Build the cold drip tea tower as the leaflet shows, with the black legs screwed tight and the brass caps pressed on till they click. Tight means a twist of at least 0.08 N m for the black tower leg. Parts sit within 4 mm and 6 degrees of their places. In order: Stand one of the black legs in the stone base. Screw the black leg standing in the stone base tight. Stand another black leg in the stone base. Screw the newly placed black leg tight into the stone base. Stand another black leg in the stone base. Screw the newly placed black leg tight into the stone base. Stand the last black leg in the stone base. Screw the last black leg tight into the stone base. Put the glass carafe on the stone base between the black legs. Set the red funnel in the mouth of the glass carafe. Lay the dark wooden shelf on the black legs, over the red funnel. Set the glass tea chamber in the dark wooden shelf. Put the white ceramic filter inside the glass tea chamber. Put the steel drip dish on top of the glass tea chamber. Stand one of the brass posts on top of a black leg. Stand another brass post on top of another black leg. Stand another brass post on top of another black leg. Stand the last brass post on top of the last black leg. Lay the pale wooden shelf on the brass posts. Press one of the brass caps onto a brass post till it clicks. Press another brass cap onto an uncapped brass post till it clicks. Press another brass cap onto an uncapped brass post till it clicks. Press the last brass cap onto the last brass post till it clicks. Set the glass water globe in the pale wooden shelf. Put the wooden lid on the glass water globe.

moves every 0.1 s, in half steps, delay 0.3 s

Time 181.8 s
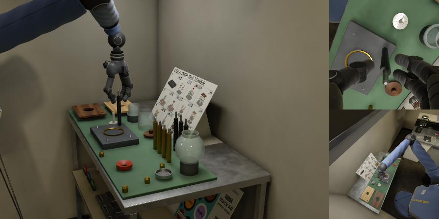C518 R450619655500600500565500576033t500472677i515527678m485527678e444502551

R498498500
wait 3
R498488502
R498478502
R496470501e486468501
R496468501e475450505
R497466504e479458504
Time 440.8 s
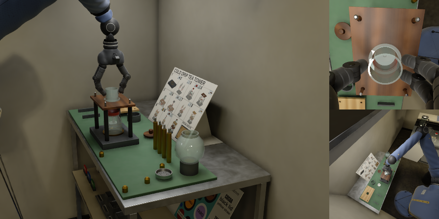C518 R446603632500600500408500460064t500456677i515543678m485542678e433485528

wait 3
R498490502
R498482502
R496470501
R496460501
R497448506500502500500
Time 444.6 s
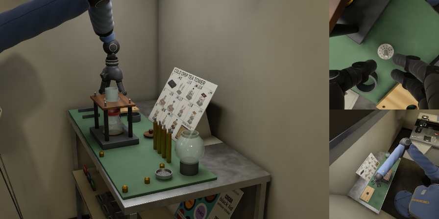C518 R441632677500600500414500552025t500476676i515523678m485523678e442502577

hold
hold
hold
R496502501
R496510501i500499500m500499500
R498520502t500503499i500496499m500496499
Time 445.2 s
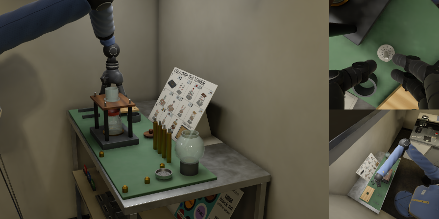C518 R441634677500600500414500552025t500475676i515523678m485523678e443503577

R497524504t500502500i500498500m500498500
R495524503t500503499i500497499m500497499e504516509
R496522501500502500500t500501500i500500501m500499500e504514509
R496516501i500501500m500500501
R498510502t500500501i500501500m500501500
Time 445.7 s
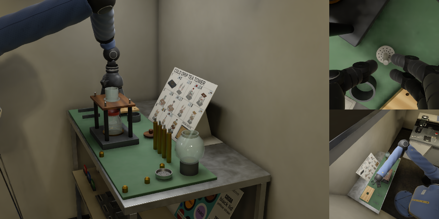C518 R440640678500600500414500552021t500478676i515521678m485521678e444506579

R498506502
hold
hold
hold
Rt500505500i500495500m500496500
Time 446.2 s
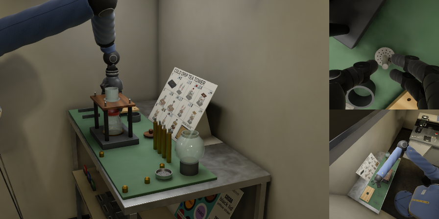C518 R440643678500600500415500552021t500478677i515521678m485521678e445508580

hold
Rt500505500i500495500m500496500
Rt500505500i500495500m500495500
Rt500505500i500495500
Rt500505500i500495500m500495500
Rt500505500i500495500m500495500
Rt500505500i500495500m500495500
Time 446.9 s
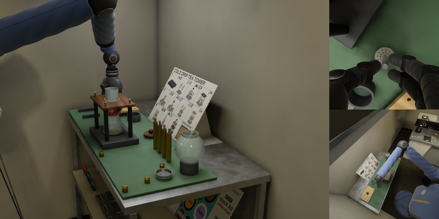C518 R440643678500600500415500552008t500485677i515515678m485516678e445508580

Ri500495500m500495500
Rt500502499i500499499m500500499
Rt500504498i500498499m500498499
Rt500505497i500498498m500498498
Rt500504498i500497499m500497499
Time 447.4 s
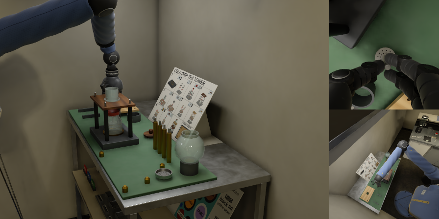C518 R440643678500600500415500552000t500490677i515509679m485510678e445508580

Ri500498499
hold
Rm500499500
hold
Rt500501500i500500499m500501500
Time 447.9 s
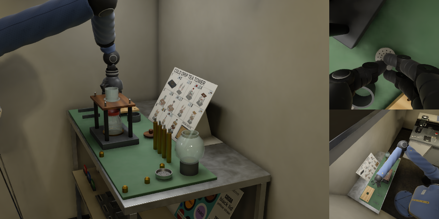C518 R440643678500600500415500552000t500492676i515508677m485509677e445508580

Rt500495500i500504500m500504500
Rt500489501i500509501m500508501
Rt500488501i500510501m500509501
Ri500509501m500508501
Rt500496500i500507500m500505500
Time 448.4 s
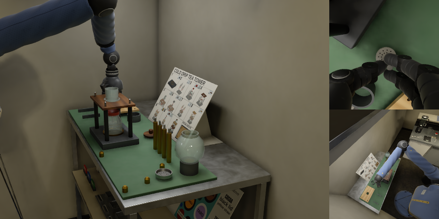C518 R440643678500600500415500552001t500488676i515511677m485513678e445508580

Rm500503500
hold
hold
hold
Ri500499500
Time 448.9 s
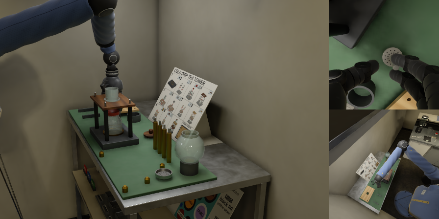C518 R440643678500600500415500552019t500480676i515522678m485521678e445508580

Ri500498500m500499499
hold
Ri500498500m500498499
Ri500498500
Rm500499500
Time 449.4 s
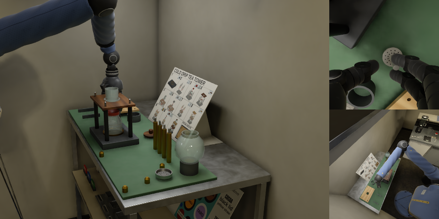C518 R440643678500600500415500552018t500480676i515521678m485520678e445508580

hold
Ri500499500
hold
hold
R498500502m500499501
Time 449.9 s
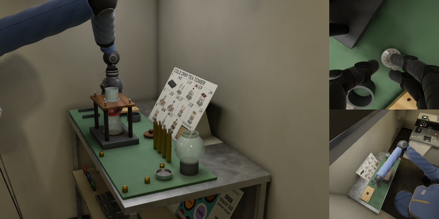C518 R440643678500600500415500552017t500480676i515519678m485519678e445508580

R496504501
R496504501
R495504503
R495502503m500501500
R496502501
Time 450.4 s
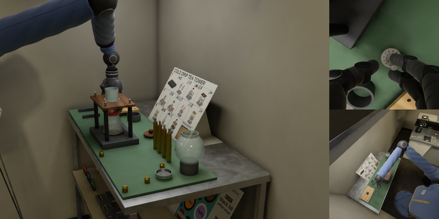C518 R440644678500600500415500552016t500480676i515518678m485518678e445509580

R496502501
R495504503m500501500
R495504503i500501500
R498504502
R498502502
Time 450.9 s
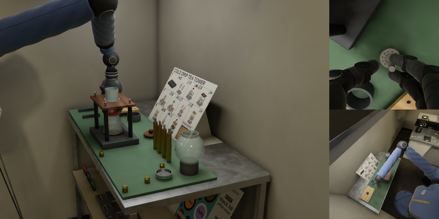C518 R439645678500600500415500552016t500480676i515518678m485519678e445510581

R495502503
R495502503
R495504503
hold
R495502503
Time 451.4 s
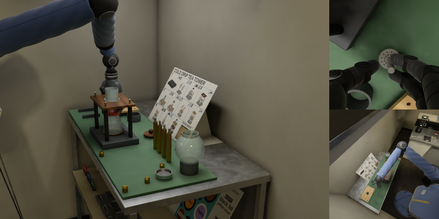C518 R439646679500600500415500552017t500480676i515519678m485519678e445511581

R496504501
R496504501
R496504501
hold
hold
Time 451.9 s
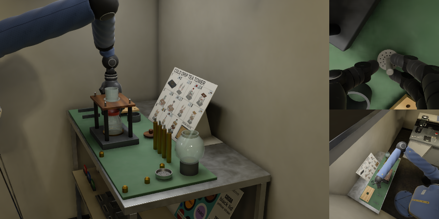C518 R439648679500600500415500552017t500480676i515519678m485519678e446512582

hold
R493496505t500498500i500502500m500502500
R491494506500498500500
R489486504
R490480498
R491478496
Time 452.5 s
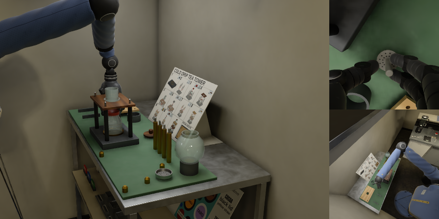C518 R438648679500600501415500552019t500479676i515520678m485520678e446512582

R491480496
R494486499
hold
hold
hold
